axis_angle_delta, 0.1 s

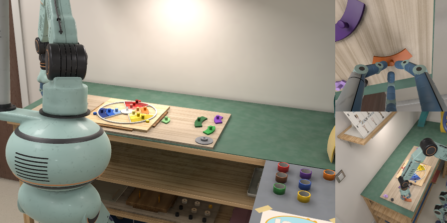R 357 331 55, 0 0 -100, -72 70 0, 21, tips 0 -18 146, 16 9 146, -16 9 146. Base. Camera -1238 -747 734, 89 29 -36, 32 -95 2

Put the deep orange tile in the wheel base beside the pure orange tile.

position: -0.2 0.0 -0.8; gripper: 2.1; thumb: 0.0 0.0 0.0; index: 0.0 0.0 0.0; middle: 0.0 0.0 0.0
